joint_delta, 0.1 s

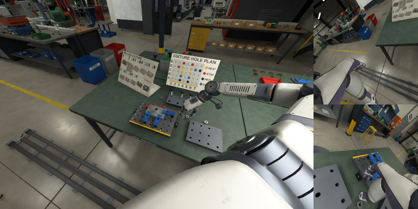R joints 10 92 -35 105 127 -50 -80, 393 -404 959, 1 1 -100, 31 95 2, 40, tips 15 19 124, 23 74 125, 6 75 125, -10 40 66, -21 40 59. L joints -9 75 46 119 80 -94 18, 412 464 1216, 0 0 -100, -100 0 0, 96, tips 15 12 123, 21 -106 124, 4 -106 125, -13 -107 122, -28 -104 102. Torso joints 785. Base. Head -28 47. Camera 121 -38 1497, 61 -32 -73, -47 -88 0

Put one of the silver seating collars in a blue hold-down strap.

R536398525375435372444501t500500500i500500500m500500500r500500499l499500500 L500499500499499500499500 B500500500
